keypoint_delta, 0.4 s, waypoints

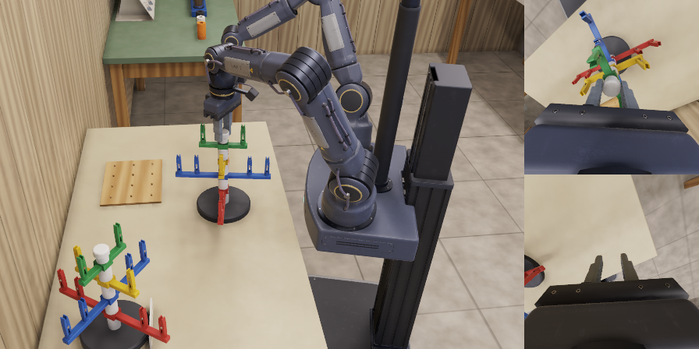R -71 919 1691, 0 100 0, 28 0 96, 33. L -81 817 1315, 0 100 0, -51 0 -86, 32. Base. Camera 1071, 2 59 81, 100 -3 0

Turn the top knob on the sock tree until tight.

R500500500 L501500500501499484498499516 B500500499
